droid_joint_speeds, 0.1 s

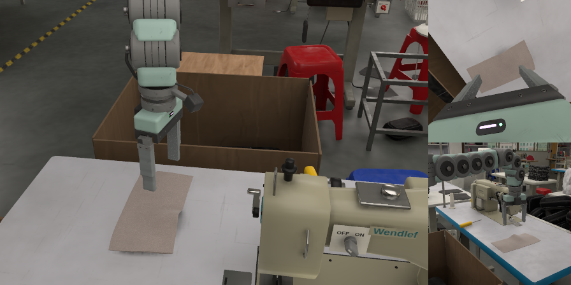R joints 40 31 -26 1 1 -32 -66, 768 -21 113, 3 -2 -100, 98 -21 3, 100. Torso joints 194. Base. Camera 1448 181 641, -83 -12 -55, -14 99 0

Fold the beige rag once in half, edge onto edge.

[-0.12, -0.01, 0.12, 0.02, 0.08, -0.03, -0.35, 0.09, 0.000, 0.000, 0.000, 0.00]
